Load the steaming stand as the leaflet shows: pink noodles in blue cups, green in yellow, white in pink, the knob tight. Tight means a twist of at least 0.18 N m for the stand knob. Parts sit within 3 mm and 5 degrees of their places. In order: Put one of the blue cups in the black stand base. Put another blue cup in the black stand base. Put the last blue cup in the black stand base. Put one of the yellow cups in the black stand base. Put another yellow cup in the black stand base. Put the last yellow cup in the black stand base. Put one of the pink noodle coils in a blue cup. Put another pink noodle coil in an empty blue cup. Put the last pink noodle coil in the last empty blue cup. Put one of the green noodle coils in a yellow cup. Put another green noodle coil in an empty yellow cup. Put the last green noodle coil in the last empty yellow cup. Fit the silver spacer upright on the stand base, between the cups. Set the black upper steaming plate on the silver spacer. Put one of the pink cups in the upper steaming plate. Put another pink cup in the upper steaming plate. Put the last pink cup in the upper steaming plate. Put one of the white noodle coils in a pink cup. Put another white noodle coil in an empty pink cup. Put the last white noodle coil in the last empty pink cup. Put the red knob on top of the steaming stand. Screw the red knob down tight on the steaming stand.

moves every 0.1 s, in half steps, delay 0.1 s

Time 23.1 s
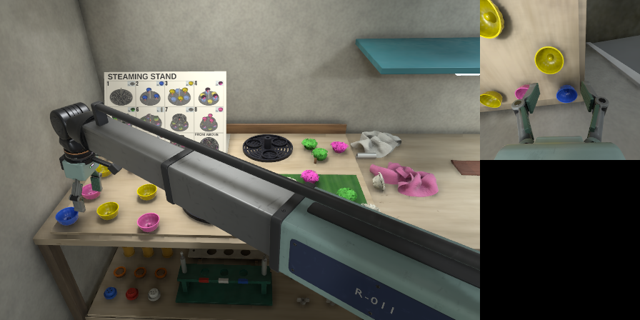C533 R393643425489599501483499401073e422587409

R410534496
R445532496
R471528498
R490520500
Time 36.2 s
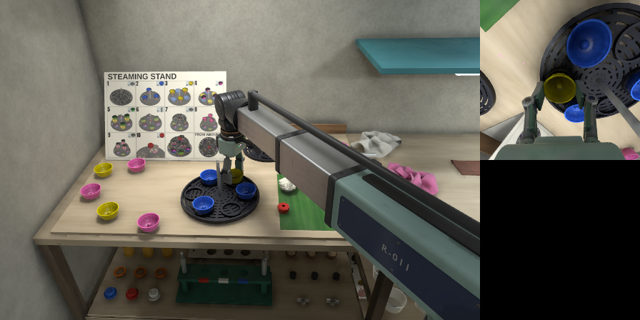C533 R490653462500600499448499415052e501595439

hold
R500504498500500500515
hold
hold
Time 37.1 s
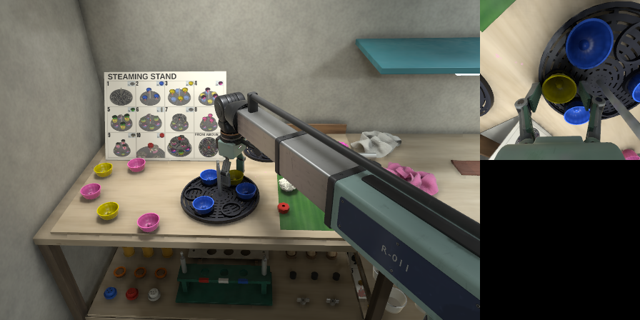C533 R490654461500600499448499415067e501596439

R462438532500502500500
R429438552
R399448564500504500500
R373462568500504500500
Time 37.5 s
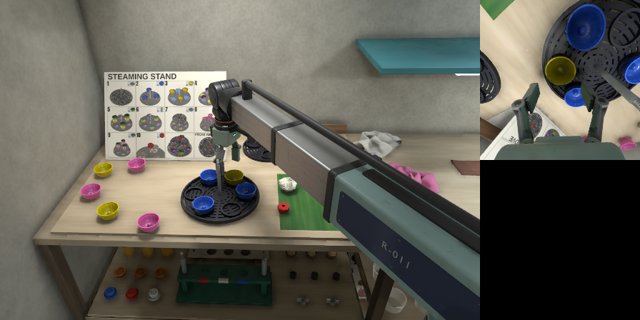C533 R484645466500600499447499415073e496588444

R358474563500504500500
R352484549500504500500
R347490534500506500500
R344496510500506500500
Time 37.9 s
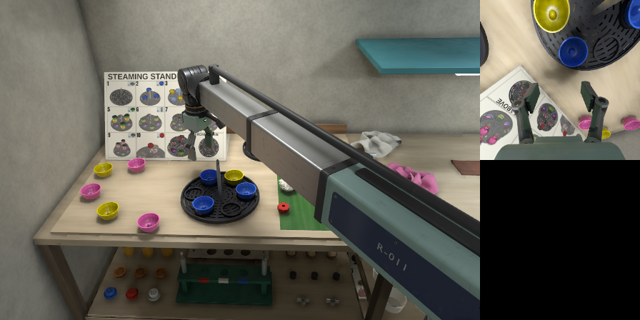C533 R462639476500600499446499416073e475583455

R340500486500506502500
R344504460502506502500
R352508436502506502500
R369512411500506500500
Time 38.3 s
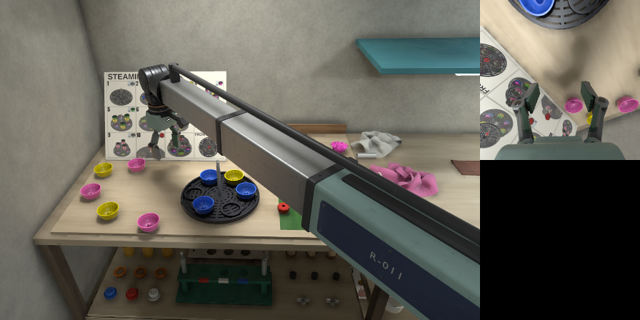C533 R435639476500600499443499418073e450583456

R384516391500506500500
R401520374500506500500
R416522365500506502500
R436526364
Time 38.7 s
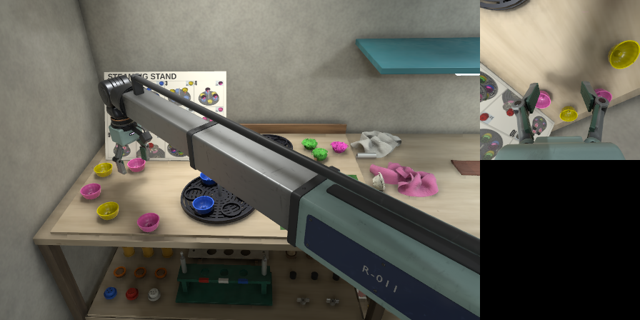C533 R414641459500600500440500420073e431585440

R452528372498504502500
R468530388
R480528410500502500500
R489528441500502500500
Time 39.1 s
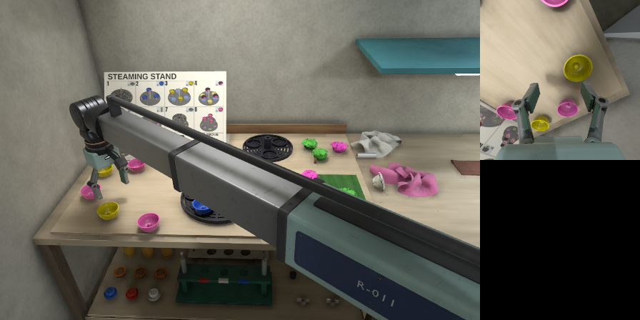C533 R405646437500600499438499422073e424589420

R493524467
R498518486
hold
hold
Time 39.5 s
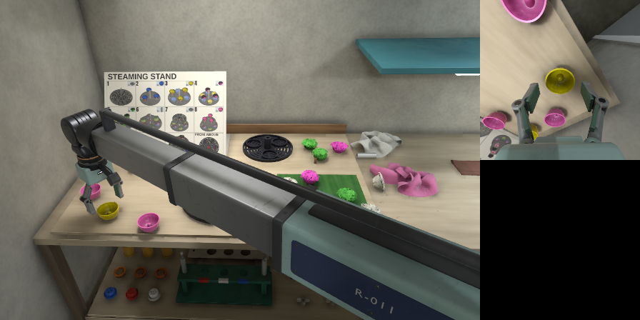C533 R404650429500600500437500422073e423593413

hold
R500500500
hold
R500502500
R500506500
R500514500
R500518500
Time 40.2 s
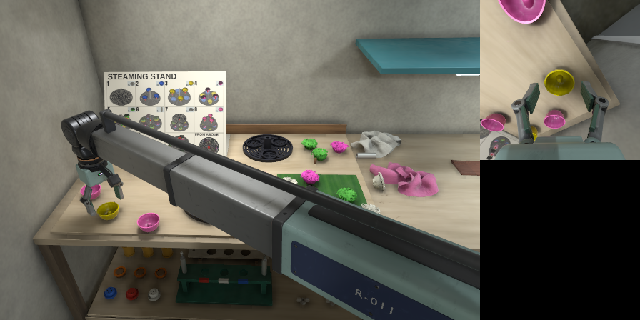C533 R404651428500600499437499422073e423593413

R500520498
R500520498
R500518498
R500516500
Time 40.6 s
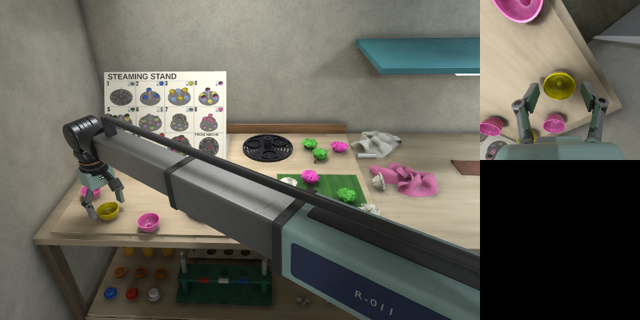C533 R404654428500600499437499422073e423596412

R500512502500500500476
hold
hold
hold
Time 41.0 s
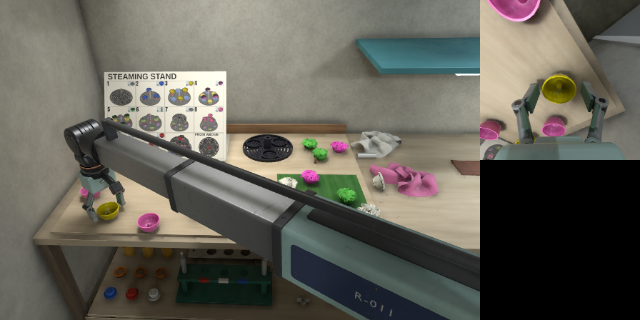C533 R404656428500600499437499422071e423598413

hold
hold
R500494500
R502484502
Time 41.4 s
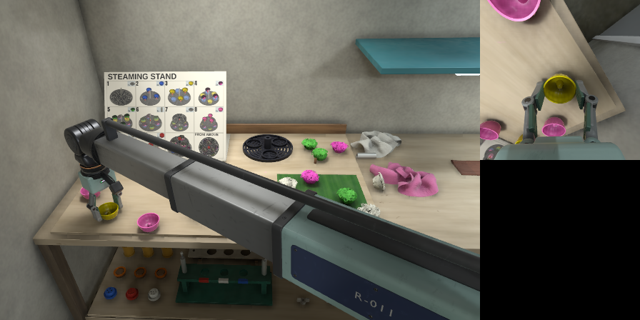C533 R404656428500600499437499422052e423598413

R515468506500504500500
R538456512500508500500
R568454522500518500500
R600456531500528500500
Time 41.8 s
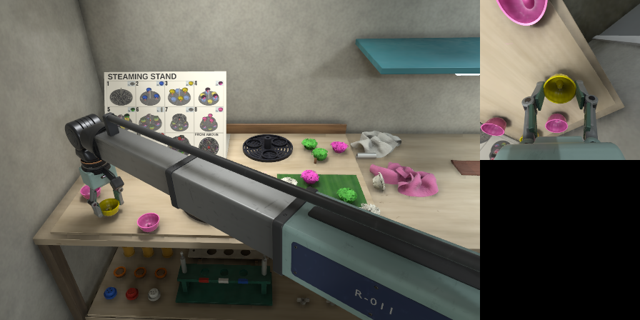C533 R406652429500600500436499424052e425594413

R623466537500534500500
R638476541500538500500
R642486541500540500500
R642492543500540498500
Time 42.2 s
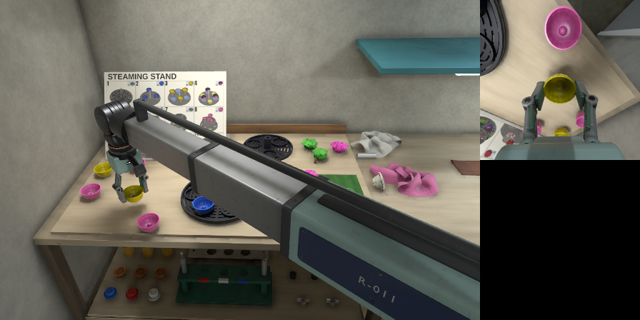C533 R425646435499600500423499436052e443589418

R636498544500540498500
R628502543500538498500
R609512536500534500500
R587522529500528500500
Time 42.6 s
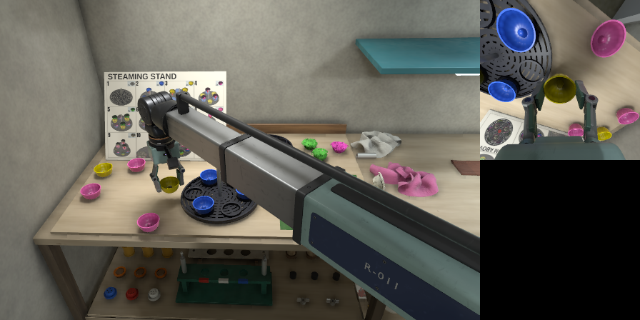C533 R448645443499600499410499456052e464588424

R560528519500518500500
R534528511
R515522504
R506514499
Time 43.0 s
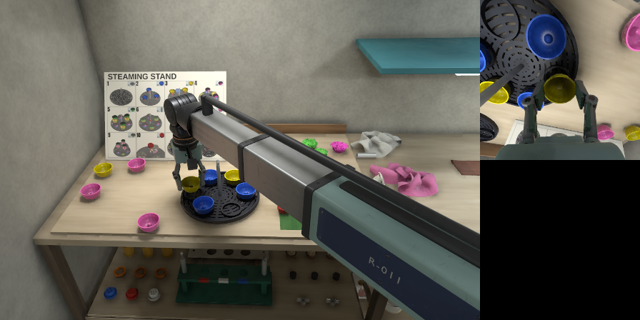C533 R460649447499600499405499468052e475591427

R502506500
hold
hold
R500506500
R500510500
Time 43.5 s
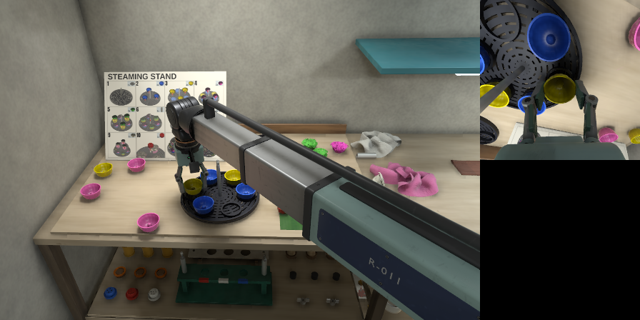C533 R461651447499600499405499468052e476593427

R500516498
R500516498
R500512498
R500508500
